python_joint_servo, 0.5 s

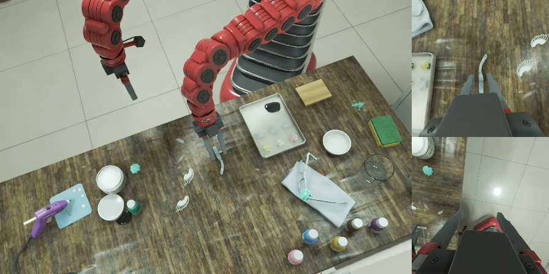R joints 43 33 -21 3 7 -36 42, 692 -277 146, 0 0 -100, -64 -77 0, 80. L joints -4 26 -13 3 -33 -29 79, 748 48 25, 29 36 -88, 77 -64 -1, 30. Torso joints 578. Camera 1111 253 1021, -36 -24 -90, -42 91 -7
right.servo_j([0.744, 0.577, -0.371, 0.048, 0.118, -0.625, 0.726])
right.gripper.move(0.080)
left.servo_j([-0.067, 0.455, -0.230, 0.060, -0.571, -0.513, 1.384])
left.gripper.move(0.030)
torso.move(0.578)

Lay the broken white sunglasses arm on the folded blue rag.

right.servo_j([0.743, 0.577, -0.370, 0.047, 0.118, -0.625, 0.726])
left.servo_j([-0.084, 0.454, -0.213, 0.051, -0.569, -0.497, 1.396])
left.gripper.move(0.021)
